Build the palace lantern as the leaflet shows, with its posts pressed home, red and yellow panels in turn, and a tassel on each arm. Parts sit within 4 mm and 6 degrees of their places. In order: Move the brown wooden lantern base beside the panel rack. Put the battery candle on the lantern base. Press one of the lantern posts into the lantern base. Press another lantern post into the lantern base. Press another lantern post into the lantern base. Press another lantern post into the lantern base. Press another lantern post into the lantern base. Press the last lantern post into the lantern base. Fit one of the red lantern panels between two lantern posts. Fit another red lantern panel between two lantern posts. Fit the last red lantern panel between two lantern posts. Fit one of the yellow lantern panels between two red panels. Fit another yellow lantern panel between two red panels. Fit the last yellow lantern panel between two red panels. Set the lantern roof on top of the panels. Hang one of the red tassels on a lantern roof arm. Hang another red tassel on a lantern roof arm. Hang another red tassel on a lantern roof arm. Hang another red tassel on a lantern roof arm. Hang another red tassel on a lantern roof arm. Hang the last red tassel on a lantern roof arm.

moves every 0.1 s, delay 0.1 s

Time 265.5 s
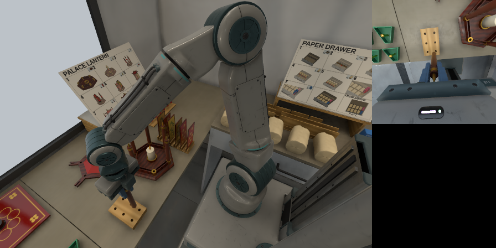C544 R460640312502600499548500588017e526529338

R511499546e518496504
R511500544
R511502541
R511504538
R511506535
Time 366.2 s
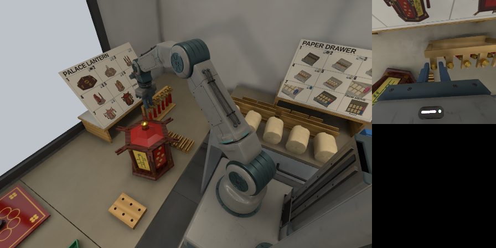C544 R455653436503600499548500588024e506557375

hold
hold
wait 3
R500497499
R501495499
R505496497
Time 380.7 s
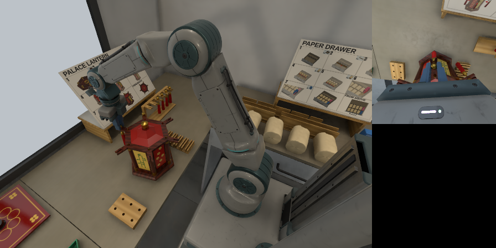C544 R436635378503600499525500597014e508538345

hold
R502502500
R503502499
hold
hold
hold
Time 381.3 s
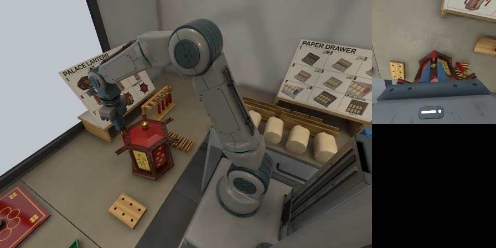C544 R437635378502600500525500597014e508538344

R501502500500500500514
R501500500500500500511
R501496500
R500490500
R500485500
R500483500
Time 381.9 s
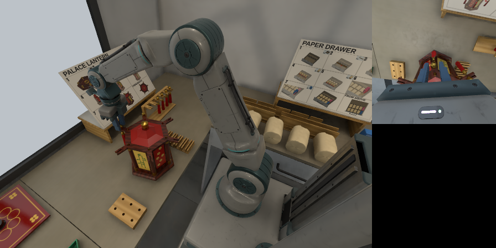C544 R437634378502600500525500597025e509538344

R500488500
hold
hold
R500500500
hold
R501499506
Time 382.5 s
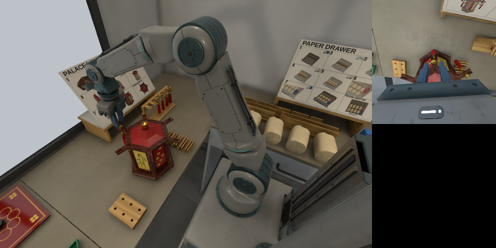C544 R437629378502600500525500597025e510537343

R503499516500502500500
R506500530500503500500
R509500543500504500500
R512500550500504500500
R514500552500505500500
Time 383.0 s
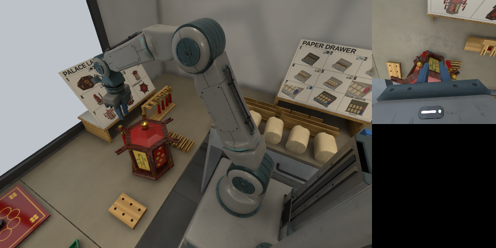C544 R440629391503600499529500596025e510538347

R515501550500505500500
R516502549500506500500
R517505549500505500500
R519507550500505500500
R520508550500505500500
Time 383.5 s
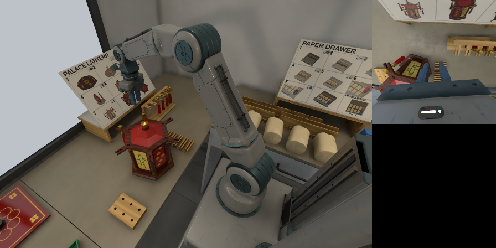C544 R448630416503600499537500593025e510543358

R520507549500505500500
R521507548500504500500
R521510548500504500500
R521514547501504500500
R520518544501504500500
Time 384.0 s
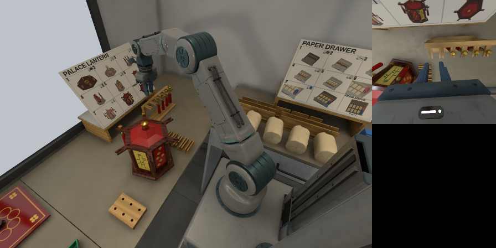C544 R459635441503600498544501590025e510552372

R516520535501503500500
R511521525500502500500
R505516514
R502509506
hold
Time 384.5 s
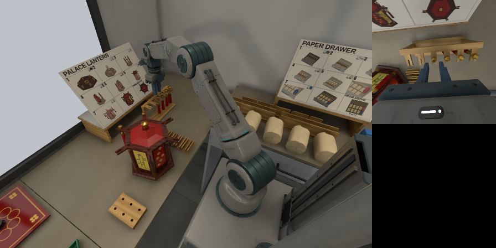C544 R466644455503600498548501588025e510562383

hold
hold
R499503499
R499506499
R499511500
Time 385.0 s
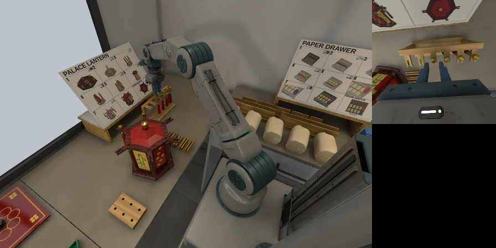C544 R466645454503600498548500588025e510562383

R500514500
R500516500
R500515500
R499512500
R499508500
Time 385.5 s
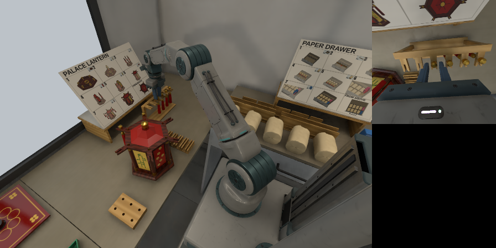C544 R465652455503600498548500588025e509564384

hold
R500501500
R500500500500500500492
hold
hold
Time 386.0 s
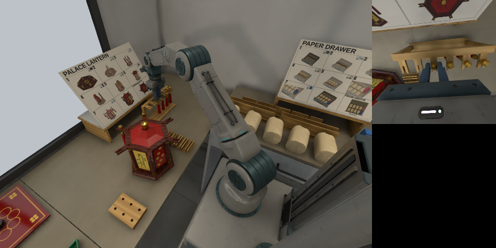C544 R465653455503600498548500588017e509565384

hold
R500500500500500500483
hold
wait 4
R501497500
R501496499
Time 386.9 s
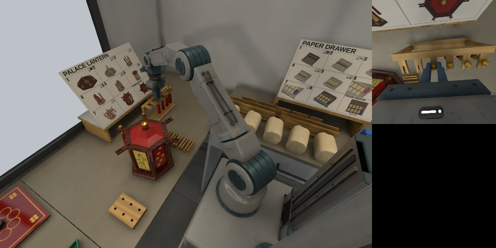C544 R465653455503600498548500588014e509565384

R504496498
R508498496
R512499494
R514499492
R514499492
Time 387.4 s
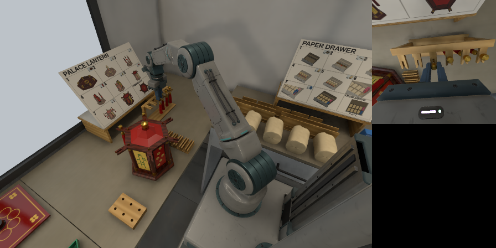C544 R469652453503600498548500588014e511562383

R513498491
R509493489500499500500
R502486485500498500500
R492478475500496500500
R484473465500495500500
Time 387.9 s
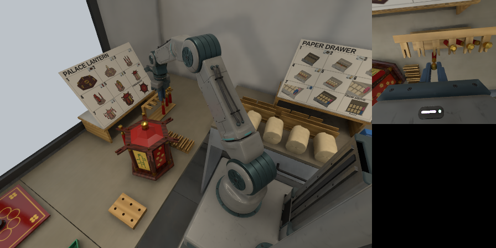C544 R473648447502600499546500589014e514555379

R479472460500493500500
R477476460500492499500
R474482462500490499500
R471486462499489500500
R469490463499488500500
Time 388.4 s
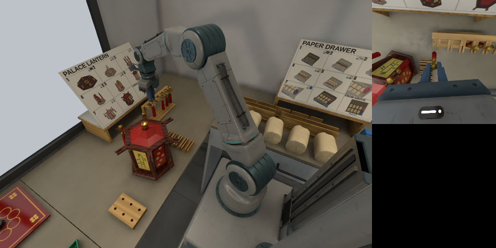C544 R461636427503600499533500594014e514545366

R468495464500488500500
R465499465500488500500
R464500467500487500500
R464501467500487501500
R466501465500487501500
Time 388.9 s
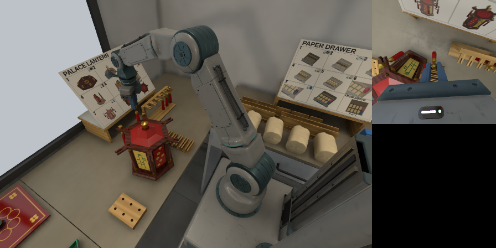C544 R443634410503600500512500599014e508545360

R471500462500487500500
R474499460500486500500
R476499458500485500500
R476500456500485501500
R477500456500485500500
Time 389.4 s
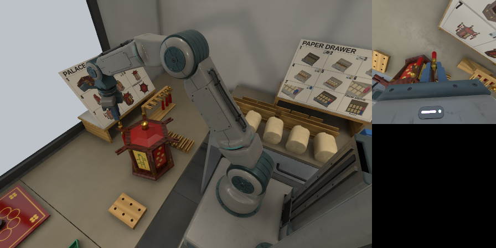C544 R428634391503600501487500599014e502546354

R480500457500485500500
R485500455500485500500
R491499452499484500500
R500498451500483500500
R509499453500483500500
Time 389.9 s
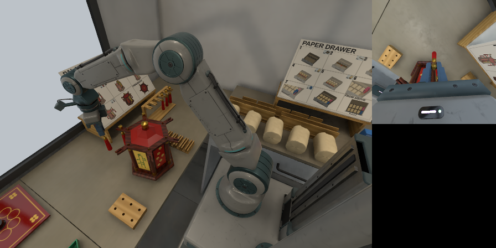C544 R420634368503600501461500592014e499545347

R517500458500483500500
R521500464499483500500
R526501469499483500500
R529501473500484500500
R527500481500488500500
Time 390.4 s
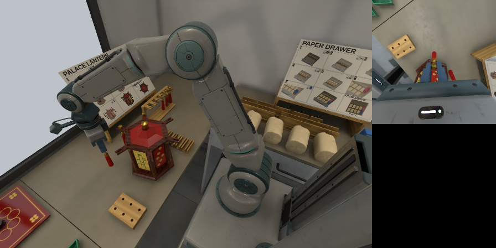C544 R429635349502600502435500576014e507538339

R522499490500493500500
R515500498
R510500501
hold
hold
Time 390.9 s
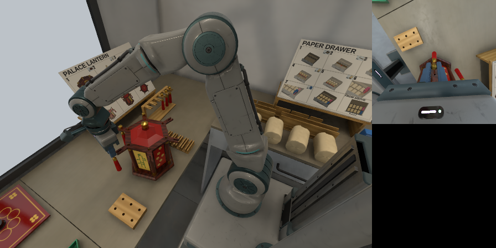C544 R437635345501600502429499570014e515533336

hold
R502500502
R504499505
R506499507
R507499508
R508500508
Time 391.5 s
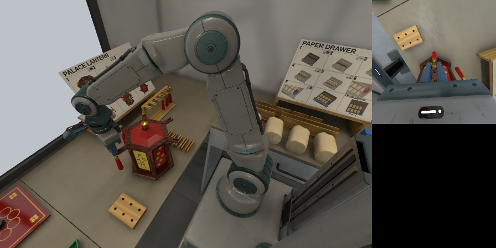C544 R439635347501600502429500570014e516532336

R508500508
R507500507
R506500506
R505500505
R503501503
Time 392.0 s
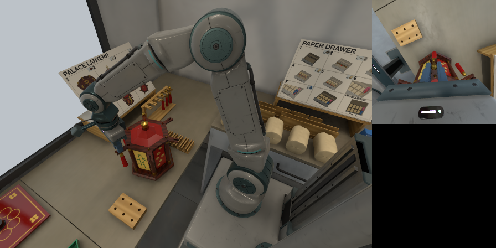C544 R442635350501600502429500570014e518531336

R501502501
R501503500
hold
hold
hold
